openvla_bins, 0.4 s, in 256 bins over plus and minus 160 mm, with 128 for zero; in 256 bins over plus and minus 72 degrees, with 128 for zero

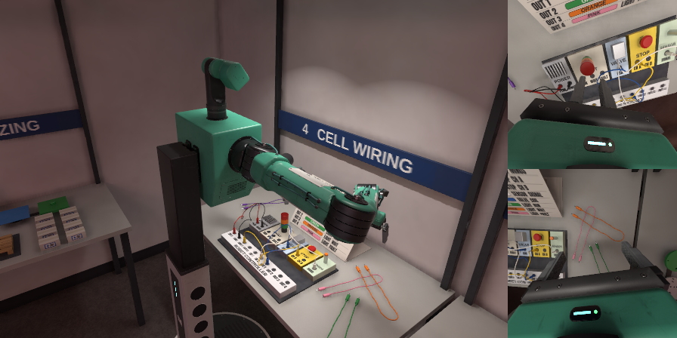R 434 240 1275, 25 74 62, 72 28 -63, 110. L 161 158 1708, 6 93 37, 12 36 -93, 27. Base. Camera 1089, -1 -91 -42

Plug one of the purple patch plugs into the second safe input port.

128 128 128 128 128 128 255 122 112 217 125 115 154 62 128 128 128
